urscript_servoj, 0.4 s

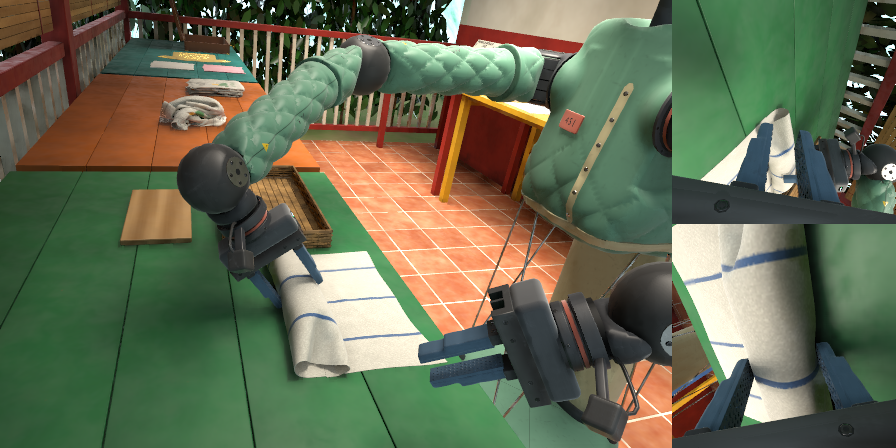R joints 92 -3 -107 51 -49 98 -36, 827 202 837, -56 2 -83, 83 -3 -56, 59. L joints 66 85 -74 118 79 -27 -85, 744 454 904, 72 -43 -54, 47 -28 84, 22. Torso joints 555. Camera 986 750 1226, -32 -84 -44, -95 31 11
servoj([1.6110, -0.0590, -1.8758, 0.8892, -0.8626, 1.7061, -0.6321]) # right
rq_move(119) # right
servoj([1.1480, 1.4857, -1.2861, 2.0651, 1.3870, -0.4675, -1.4749]) # left
rq_move(204) # left
set_torso([0.555])

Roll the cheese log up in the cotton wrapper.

servoj([1.6452, -0.0418, -1.9085, 0.9532, -0.8691, 1.6352, -0.6173]) # right
rq_move(126) # right
servoj([1.1492, 1.4860, -1.2852, 2.0657, 1.3880, -0.4693, -1.4748]) # left
set_torso([0.554])
